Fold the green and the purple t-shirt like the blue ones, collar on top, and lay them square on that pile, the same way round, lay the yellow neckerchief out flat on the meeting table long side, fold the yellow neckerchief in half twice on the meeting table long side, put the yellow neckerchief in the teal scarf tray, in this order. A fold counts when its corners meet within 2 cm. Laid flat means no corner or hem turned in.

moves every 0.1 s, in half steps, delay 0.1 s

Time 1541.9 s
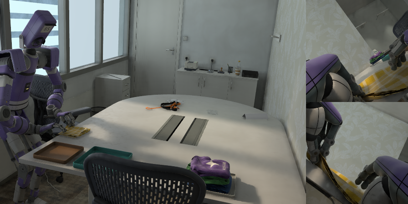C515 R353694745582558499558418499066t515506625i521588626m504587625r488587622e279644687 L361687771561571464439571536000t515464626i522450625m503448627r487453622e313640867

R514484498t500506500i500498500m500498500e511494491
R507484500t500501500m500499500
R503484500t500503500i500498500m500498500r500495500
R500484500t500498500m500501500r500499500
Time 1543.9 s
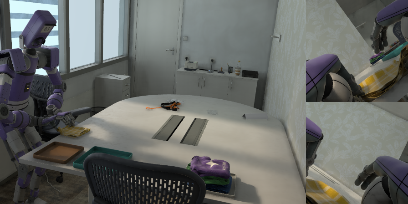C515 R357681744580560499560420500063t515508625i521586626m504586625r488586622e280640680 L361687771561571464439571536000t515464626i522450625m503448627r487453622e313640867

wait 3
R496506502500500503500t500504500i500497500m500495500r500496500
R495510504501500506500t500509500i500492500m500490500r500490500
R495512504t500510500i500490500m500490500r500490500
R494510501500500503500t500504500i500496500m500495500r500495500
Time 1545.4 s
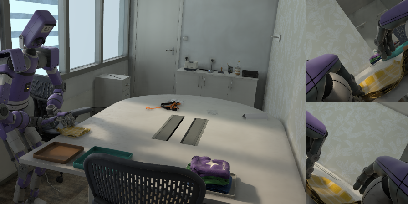C515 R356684745578563499563422499041t515519624i521574625m504574625r488575622e280640681 L361687771561571464439571536000t515464626i522450625m503448627r487453622e313640867

R494508498500500507500t500505500i500495500m500495500r500494500
R494508498500500507500t500504500i500496500m500495500r500495500
Rt500502499i500496499m500499499r500492500
Rt499500500i500498500m500499500r500498500
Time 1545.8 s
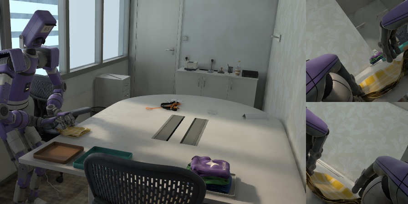C515 R354685744575566499566425499025t515526625i521566626m504567626r488567622e280640680 L361687771561571464439571536000t515464626i522450625m503448627r487453622e313640867

Rt500502500i500498500m500499500r500498500
R500502500t500507499i500496499m500497500r500497500
Rt500501500i500499500m500499500r500501500
Ri500502500m500499500r500503500
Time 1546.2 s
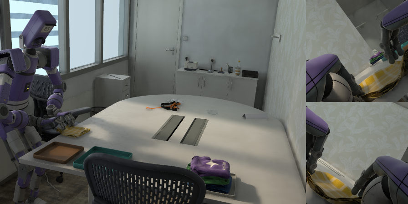C515 R354686744574567499567426499019t515530624i521562625m504565625r488562622e280640680 L361687771561571464439571536000t515464626i522450625m503448627r487453622e313640867

hold
R497502500499500502500t500504500i500496500m500495500r500495500
R496506499501500506500i500496500
R496506499500500507500t500505500i500496500m500495500
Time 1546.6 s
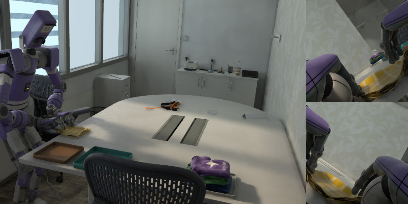C515 R354686744574567499567426499020t515529624i521564625m504564625r488565622e280640680 L361687771561571464439571536000t515464626i522450625m503448627r487453622e313640867

R497504500t500502500m500499500r500495499
Rt500506498i500496499m500498499r500495500
Rt500501500i500499500m500499500r500499500
Rt500505499i500497499m500498500r500498500
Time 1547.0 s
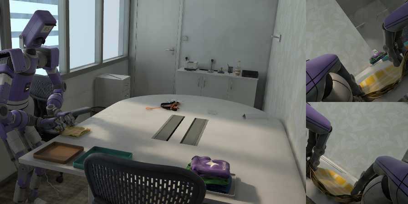C515 R353687744572570499570428499008t515535624i521558625m504559625r488556622e279640680 L361687771561571464439571536000t515464626i522450625m503448627r487453622e313640867

Rt501508497i500495498m500497499
R498500499t501512496i500493498m500496499r500497500
R496504499500500503500m500497499
hold
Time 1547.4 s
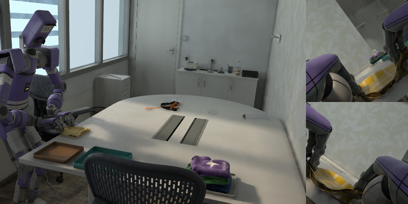C515 R353687744572570499570428499001t516540623i521555624m504556624r487554622e279640680 L361687771561571464439571536000t515464626i522450625m503448627r487453622e313640867

Rm500497499r500499500
R500502500t501510497i499494498
hold
Ri500493498r500499500
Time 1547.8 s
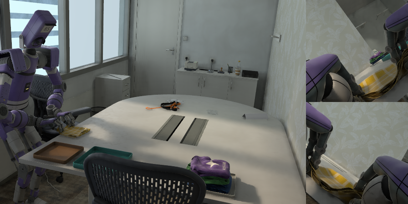C515 R353688744571570499570429499000t516540623i521556625m504555624r487552622e279640680 L361687771561571464439571536000t515464626i522450625m503448627r487453622e313640867

Rm501497499
Rt501511496r500499500
Ri499492497m500496499r500499500
hold
R500498500 L501498498
R503492500500500503500r500499499 L504494498500500503500e510498503
R507486497501500506500 L507488497502500504500
R510482497500500507500r500499500 L508480499504500505500
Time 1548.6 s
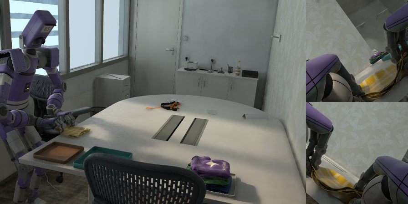C515 R353687744571571499571429499000t516540623i521555625m504555625r487551622e279639679 L361687771561571464439570536000t515464626i522450625m503448627r487453622e314640867

R510478497500502507500 L510478497505498506500
R510476497500502507500 L510476497504498508500
R511474495500502507500 L511476498503498507500
R513474495500500507500 L511476498504500505500
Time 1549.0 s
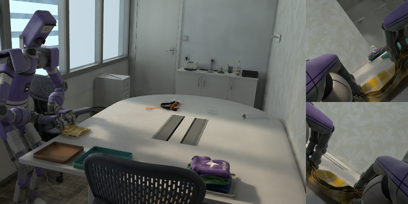C515 R354683744567574499574433498000t516540623i521555625m504555625r487550622e280638677 L363683771558575467435567537000t515464626i522450625m503448627r487453622e315639868

R512476496500500507500 L511478498504500505500
R508482499500500507500 L510482497502500504500
R506488499 L506488499502500504500
L503494500
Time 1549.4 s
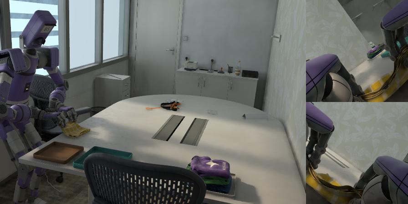C515 R357678743562578499578438498000t516540623i521555625m504555625r487550622e281636675 L365678770554578469432563539000t515464626i522450625m503448627r487453622e317638869

L500498500
R500500500
hold
R503496500 L503496500
R508490499500502503500 L507488497500498503500
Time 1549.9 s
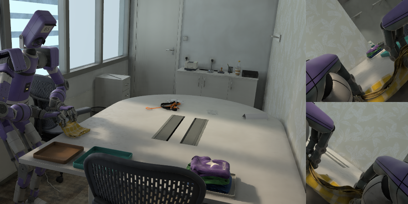C515 R357677743562579498579438498000t516540623i521555625m504555625r487550622e281636675 L366677770553579469432562539000t515464626i522450625m503448627r487453622e318637869

R514482498501502506500e518494496 L512480496502498504500
R520472497500500507500 L519472494504498505500
R523466495500500507500 L525464493504498505500
R525464493500502507500 L525464493503500507500
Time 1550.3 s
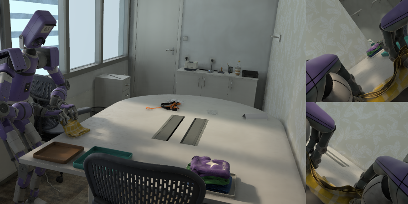C515 R360673742559581498581441498000t516540623i521555625m504555625r487550622e284635674 L368673770552581471430559539000t515464626i522450625m503448627r487453622e320637868

R527464492500502507500 L523466495503500507500
R529466494500502507500 L525468496505498506500
R529468494500502507500 L526468494505498506500e537494489
R527466492501500506500 L526466491503500507500
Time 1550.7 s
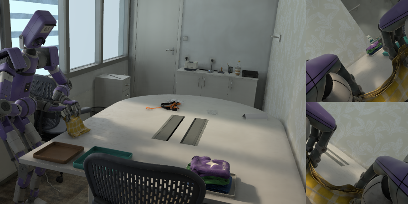C515 R365666741555583498583445497000t516540623i521555625m504555625r487550622e289633673 L373666768548583473427555540000t515464626i522450625m503448627r487453622e325637867

R527468492501500506500e529482491 L527466492501500506500
R527468492501500506500 L527466492502500504500
R529468494500500507500 L527468492504500505500
R530468492 L530468492504500505500
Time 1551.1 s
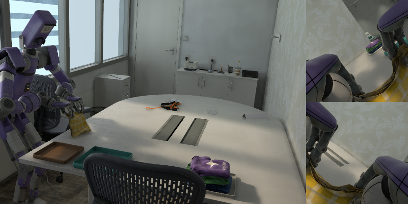C515 R372659739551586498586449496000t516540623i521555625m504555625r487550622e295629671 L379658767544586476424551541000t515464626i522450625m503448626r487453622e333635864

R531468490499500504500 L530470492502500504500
R533470491501500506500 L531472490502500504500
R535474493501500506500 L534472490502500504500
R536474491499500504500e531478498 L536472491502500504500
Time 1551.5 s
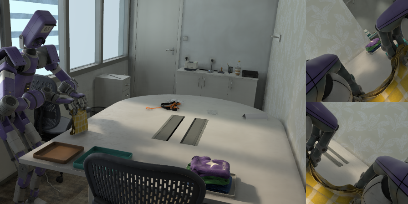C515 R378652737547588498588453496000t516540623i521555625m504555625r487550622e301626671 L386652765541588477423547542000t515464626i522450625m503448626r487453622e340633861

R536472491 L536472491502500504500
R537470489500500503500 L539470491
R538470488 L539472491502500501500e535482485
R541474487 L540474489500500503500
